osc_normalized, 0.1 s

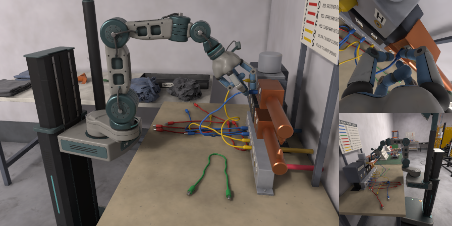R 640 58 275, 61 13 -79, 21 -98 0, 13, tips 0 -18 153, 28 0 157, 0 14 156, 23 0 98. Base. Camera 758 -962 601, -35 86 -38, 93 36 -2

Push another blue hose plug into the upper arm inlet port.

[0.000, 0.000, 0.000, 0.000, 0.000, 0.000, 0.66, 0.000, 0.002, 0.010, 0.000, 0.000, 0.000, 0.000, 0.021, 0.003, 0.000, 0.000, 0.000, 0.000, 0.000, 0.000]
